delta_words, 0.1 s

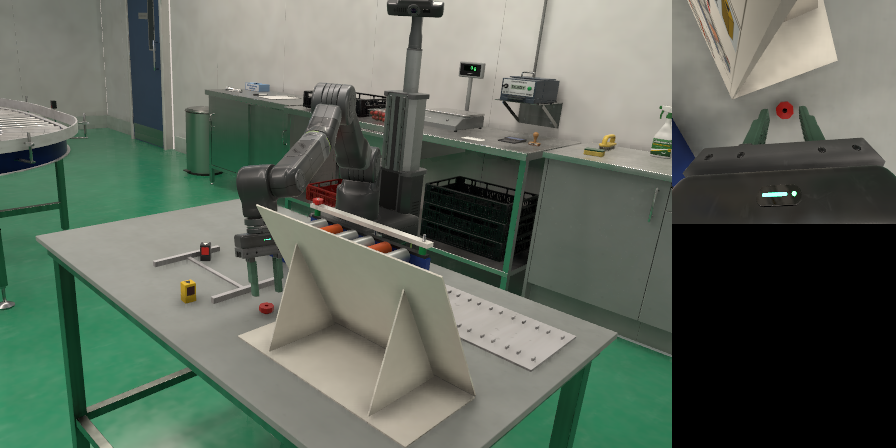R -117 513 1104, 13 97 -22, -86 0 -50, 43. Base. Camera 569, 2 31 95, 100 -6 0

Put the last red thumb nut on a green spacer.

R down 7 ccw 1
